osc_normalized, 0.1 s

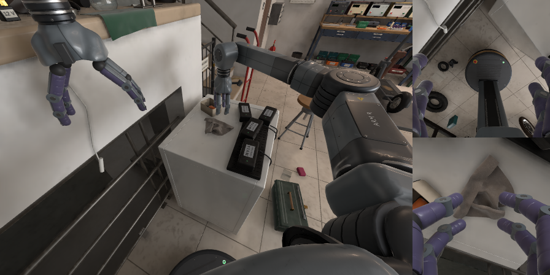R 734 -333 981, 0 0 -100, -96 28 0, 50, tips 22 -35 176, 22 35 176, -22 35 176, -22 -35 176. L 525 104 1216, 0 0 -100, 0 -100 0, 151, tips 22 88 176, 22 -88 176, -22 -88 176, -22 88 176. Head -20 45. Camera 127 -28 1434, 66 -24 -71, -34 -94 0

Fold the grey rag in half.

[-0.010, 0.016, -0.018, -0.005, 0.001, 0.107, 0.33, 0.000, 0.000, 0.000, 0.000, 0.000, 0.000, 0.000, 0.000, 0.000, 0.000, 0.000, 0.000, 0.000, 0.000, 0.000, 0.000, 0.000, 0.000, -1.00, 0.000, 0.000, 0.000, 0.000, 0.000, 0.000, 0.000, 0.000, 0.000, 0.000, 0.000, 0.000, 0.000, 0.000]
